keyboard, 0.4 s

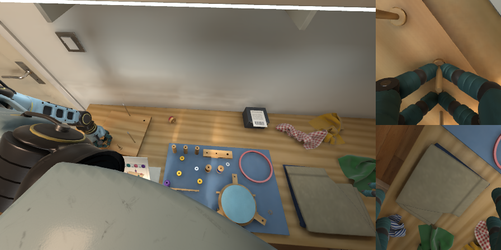R 542 427 6, 0 100 1, -52 -1 85, 112, tips 19 -66 131, 19 66 131, -19 66 131, -19 -66 131. L -450 701 339, 1 100 0, -75 0 -66, 0, tips 19 9 131, 19 -8 131, -19 -7 130, -19 6 130. Base. Head 29 57. Camera 749, 0 84 54, 100 0 0

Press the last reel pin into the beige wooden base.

L> f4 s1 x1 thumb 0 -6 -3 index 0 10 -5 middle 0 9 -4 ring 0 -9 -4
